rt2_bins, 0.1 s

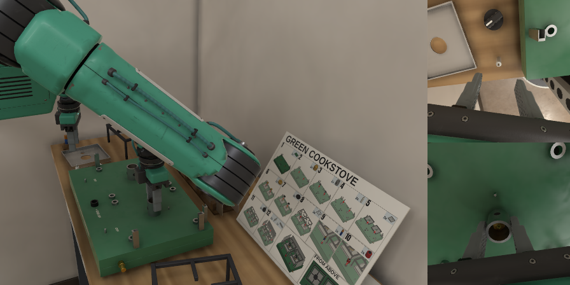R 355 -14 94, 0 0 -100, 0 -100 0, 35. L 227 387 127, 0 0 -100, -35 -94 0, 50. Base. Camera 32 -901 717, 45 79 -42, 87 -48 3

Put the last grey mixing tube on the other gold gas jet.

0 128 128 128 128 128 128 139 128 128 128 128 128 128 139 128 128 128
